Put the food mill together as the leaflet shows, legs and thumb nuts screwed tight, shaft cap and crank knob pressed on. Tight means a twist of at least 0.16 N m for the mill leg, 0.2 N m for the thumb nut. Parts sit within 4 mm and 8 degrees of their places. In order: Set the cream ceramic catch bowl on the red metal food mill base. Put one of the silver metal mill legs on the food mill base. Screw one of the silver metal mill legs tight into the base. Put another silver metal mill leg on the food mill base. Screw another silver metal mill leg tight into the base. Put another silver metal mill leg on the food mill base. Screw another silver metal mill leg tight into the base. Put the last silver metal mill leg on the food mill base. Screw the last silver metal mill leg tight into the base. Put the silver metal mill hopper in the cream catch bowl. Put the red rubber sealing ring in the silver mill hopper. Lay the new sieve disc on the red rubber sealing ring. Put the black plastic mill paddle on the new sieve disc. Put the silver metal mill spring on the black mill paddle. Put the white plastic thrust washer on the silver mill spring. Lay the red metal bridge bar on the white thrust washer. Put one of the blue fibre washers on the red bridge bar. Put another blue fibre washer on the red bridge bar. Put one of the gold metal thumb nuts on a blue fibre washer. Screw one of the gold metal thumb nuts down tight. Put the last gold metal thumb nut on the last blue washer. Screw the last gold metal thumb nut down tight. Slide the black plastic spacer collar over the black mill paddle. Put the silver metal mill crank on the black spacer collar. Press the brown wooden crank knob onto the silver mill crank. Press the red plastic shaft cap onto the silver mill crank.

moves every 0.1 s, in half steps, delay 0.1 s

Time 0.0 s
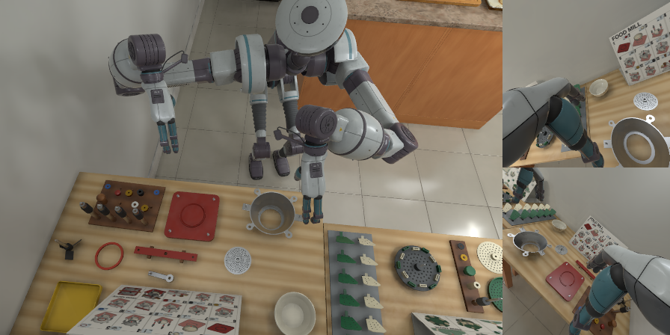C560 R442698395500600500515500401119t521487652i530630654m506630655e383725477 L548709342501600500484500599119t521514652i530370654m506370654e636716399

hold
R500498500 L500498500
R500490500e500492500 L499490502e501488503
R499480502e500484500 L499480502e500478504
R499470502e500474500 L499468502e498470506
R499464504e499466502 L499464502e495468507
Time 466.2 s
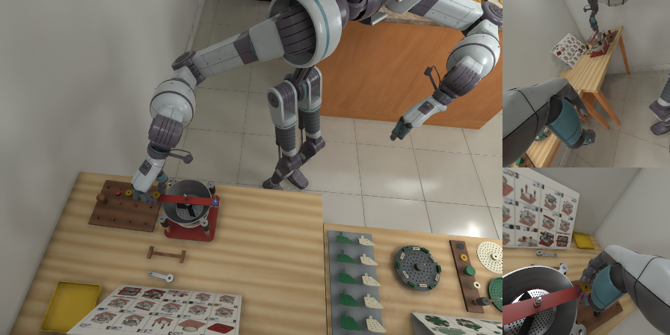C560 R428734356501600499414501448017t520540653i534578654m509576653e448717479 L649723415498600500579501562023t521472653i522412654m509446593e738679521

R500500496503544503500t499500500i500501500m500501500
R500500496503474503500t501500500
R500500500504416501500t501500500m500501500
R499500504502388501500t502500500i500502500m500501500e483438594
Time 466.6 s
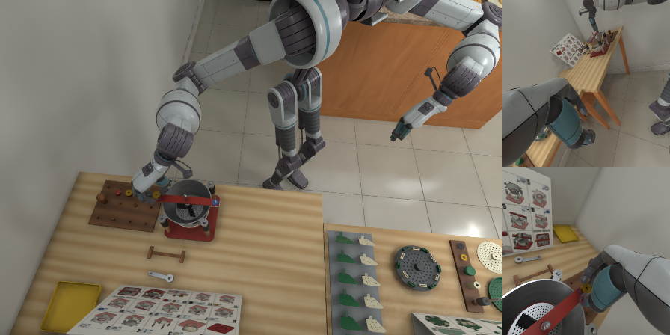C560 R429734355500600501418501443020t519537653i534578654m509578653e447716479 L649723415498600500579501562023t521472653i522412654m509446593e738679521

R499498504500386500500t500499500i500503500m500503500
R498498499498392499500t500498500
R499498497497398497500
R496500499497404497500
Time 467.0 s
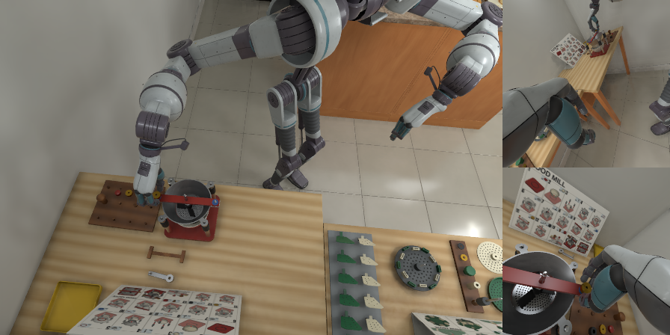C560 R428734355498600502479502402024t520536653i534581654m509580653e442702490 L649723415498600500579501562023t521472653i522412654m509446593e738679521

R496500500498406495500t501499500m500501501e473460485
R496498499499404497500
R497498497499410497500t502502500i500499500m500500501
R499498497499438497500t501505500i500496500m500496500
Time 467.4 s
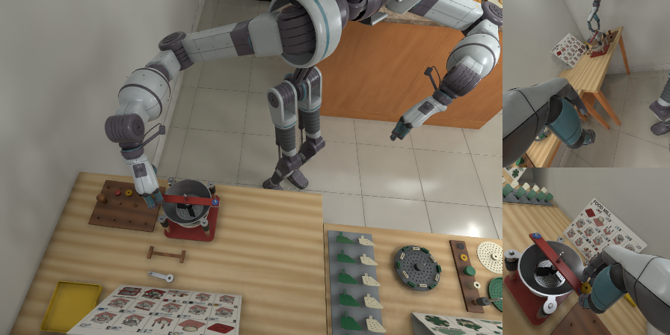C560 R428734355499600500541501409025t521535653i534581654m509581654e436694485 L649723415498600500579501562023t521472653i522412654m509446593e738679521

R501500498501476496500m500495500
R502500501501526498500t500499500i500496500
R501500503500566500500t501504499i500499500m500500499
R503500503500588500500t501510497i499498499m500498498e525516552
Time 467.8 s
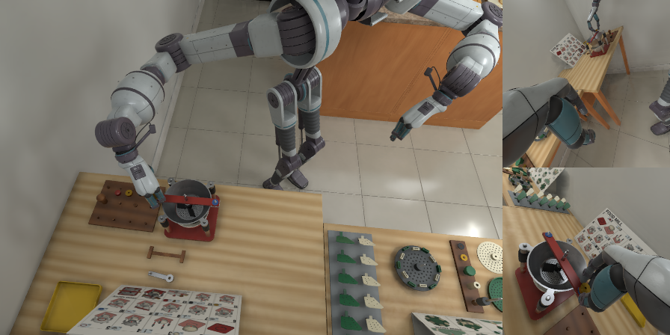C560 R427734355500600501533501406020t521537653i534578655m509577654e437694487 L649723415498600500579501562023t521472653i522412654m509446593e738679521

R504500501500592500500t502515496i499496498m500496498
R503500497497592501500t502512497e526536521
R503500497497594501500t502512497i499495498m500494498
R503500497499598502500i499495499e526562476
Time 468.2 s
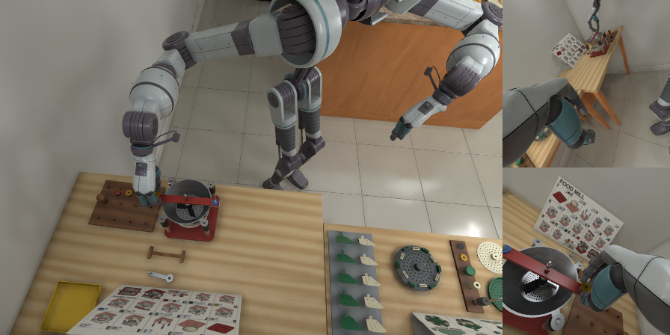C560 R428734356501600501470501404017t520539653i533577654m509577654e442701492 L649723415498600500579501562023t521472653i522412654m509446593e738678521

R503500497499602502500t503512497
R501500496501612503500
R501500496501616503500
R500498496500584504500
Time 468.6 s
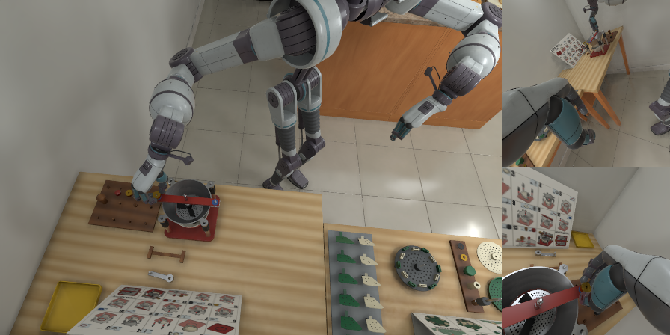C560 R429734356502600500413501450017t521539653i533578654m509577654e446714479 L650723415498600500579501562023t521472653i522412654m509446593e738679521

hold
hold
R498498499502500501500
hold
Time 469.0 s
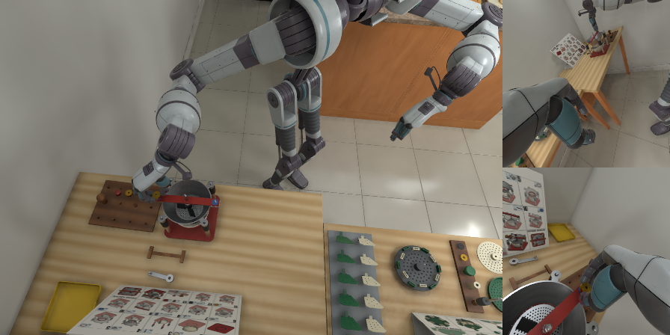C560 R429734355500600500406500465017t520539653i533577654m509577654e446716474 L649723415498600500579501562023t521472653i522412654m509446593e738679521

R499500497502502501500t502507498i500498499m500497499
R499500497502504501500t500501500i500499500m500499500
R499500497500482500500t500499500i500501500m500501500
R501500498500434500500e492466564
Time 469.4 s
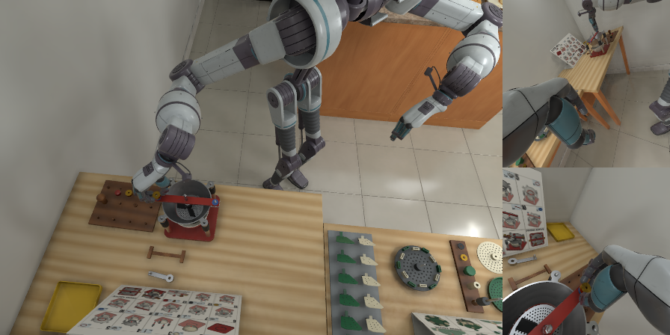C560 R429734355500600501407500463019t520537653i533577654m509578654e446715474 L650723415498600500579501562023t521472653i522412654m509446593e738679521

R499500502500396500500t501500500i500502500m500501500
R499498504500388500500t500499500i500502500m500501500
R497498503498394499500i500502500m500502500
R498498499497400497500
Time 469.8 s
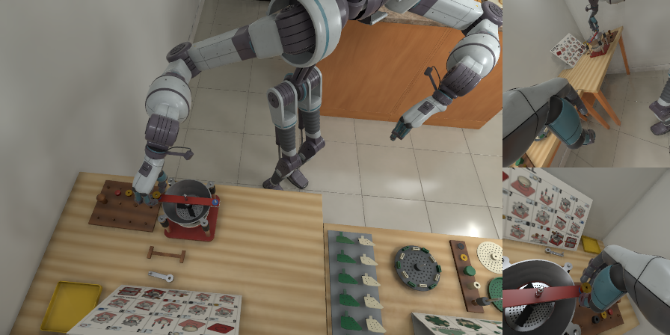C560 R428734356499600502454502411023t520536653i533579654m509580654e442703489 L649723416498600500579501562023t521472653i522412654m509446593e738678521

R496498499497404497500
R496500499497408497500t500499500e476454495
R496500499497408497500i500501500m500501500
R498500499500408496500t501499500
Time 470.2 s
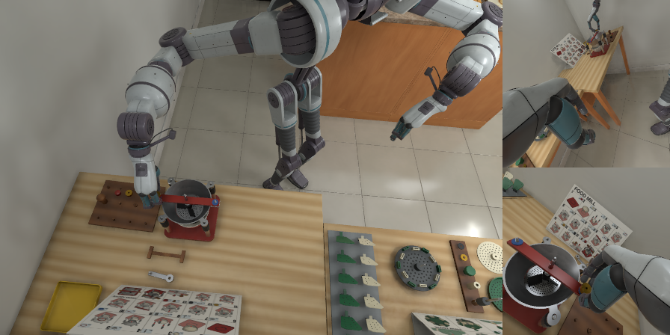C560 R428734355499600501517501402024t520535653i533580654m509581654e437693490 L649724415498600500579501562023t521472653i522412654m509446593e738679521

R498498499499420497500t501503500i500499500m500498500e479490449
R499498497501450498500t501505500i500496500m500496500e492510460
R501500498501492498500e511536483
R502500501501542498500t501500500i500499500m500500501e527544519
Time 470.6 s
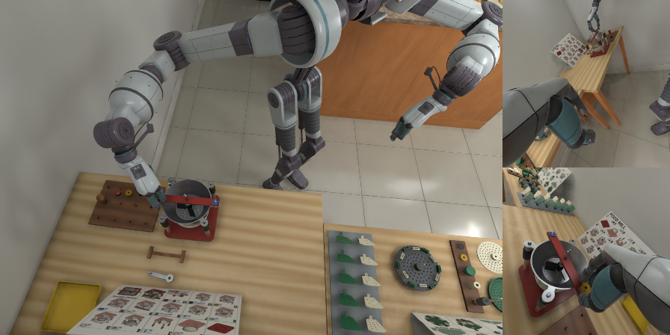C560 R427734355499600500551500414020t521537653i533578654m509578654e435694483 L649723415498600500579501562023t521472653i522412654m509446593e738678521

R502500501500578500500t501505499m500500499
R504500501500592500500t501511497i500498499m500498499e529528546
R504498501500594500500t501514496i499495498m500495498
R503500499497596501500e530544512
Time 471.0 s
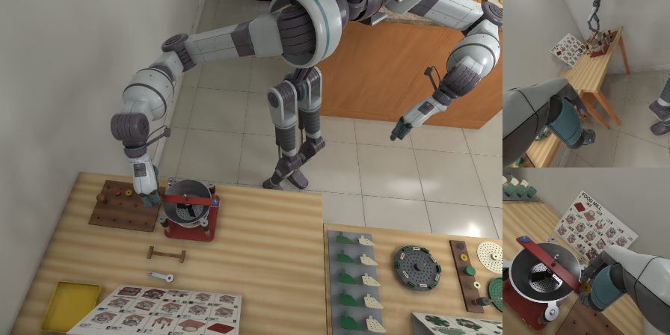C560 R428734356501600501496501400017t520540653i534578654m509577654e441700490 L650723415498600500579501562023t521472653i522412654m509446593e738678521

R503500497499598502500i499494498m500495498
R503500497499602502500t502511497e529564464
R501500496499602502500i499494499
R501500496499598502500
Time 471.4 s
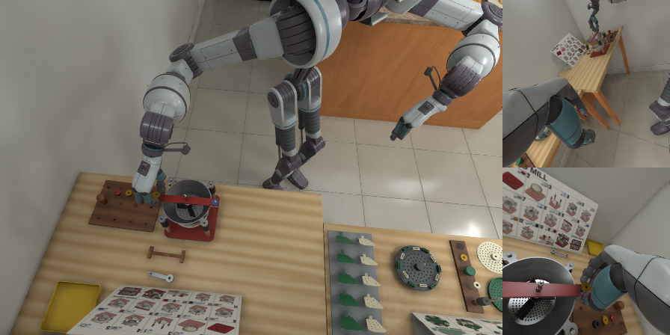C560 R428734356501600500433501426016t520540652i534578654m509576653e446712485 L649724415498600500579501562023t521472653i522412654m509446593e738679521

R501498496501594503500t503511497e495524419
R500500496503572503500t501505499i500498499m500498500
R499498497503540503500t501500500i500500499m500499500
R501500498503484503500t501500500i500501500m500501500e490484513
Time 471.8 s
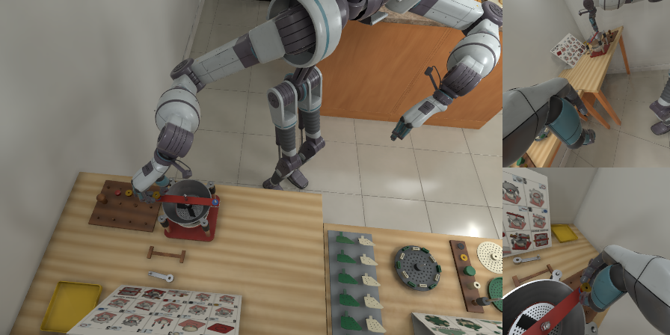C560 R429734355501600500406500466017t520538653i534577654m509576653e447717474 L649723415498600500579501562023t521472653i522412654m509446593e738678521

R501500498502424501500t501500500i500502500
R499500502502392501500i500502500m500502499
R499498504498388499500t500499500i500502500m500502500
R497498501498396499500i500501500
